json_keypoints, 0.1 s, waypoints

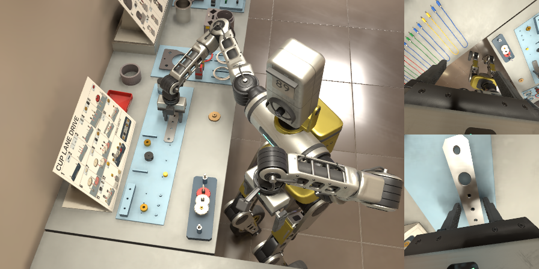R 230 -459 21, 0 0 -100, -76 65 0, 52. L 331 231 474, 0 0 -100, 0 -100 0, 110. Base. Camera 714 584 1482, -30 -50 -81, -85 52 -1
{"right": {"points": [230.2, -458.9, 141.3, 257.8, -481.8, 21.3, 203.2, -435.4, 21.3]}, "left": {"points": [331.2, 231.4, 594.1, 331.2, 166.4, 474.1, 331.2, 296.4, 474.2]}, "base": [0.0, 0.0, 0.000]}

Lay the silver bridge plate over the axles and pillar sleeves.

{"right": {"points": [230.8, -458.4, 142.0, 238.2, -465.3, 22.0, 222.8, -452.1, 22.0]}, "left": {"points": [331.4, 230.7, 593.7, 331.4, 165.7, 473.7, 331.4, 295.7, 473.7]}, "base": [0.2, -0.2, 0.000]}
